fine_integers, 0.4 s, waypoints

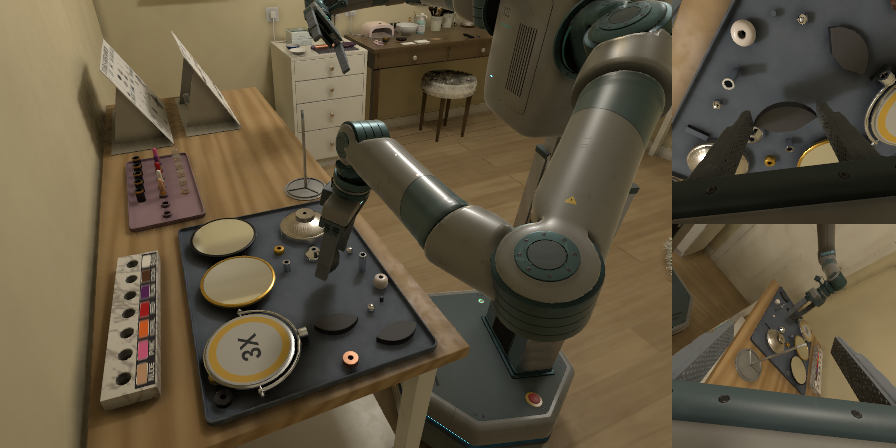R 454 -403 308, -10 94 -34, 61 32 72, 128. L 519 215 76, 18 -10 -98, 48 88 0, 83. Base. Camera 583 849 614, -9 -81 -58, -99 11 0
45359,-40341,30848,-6585,-21550,-14636,12800,51886,21548,7644,7275,28448,-769,8317,0,0,0

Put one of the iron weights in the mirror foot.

45421,-40440,30782,-6584,-21546,-14644,12800,51212,5846,8812,8131,28202,-902,7324,-2,-2,0
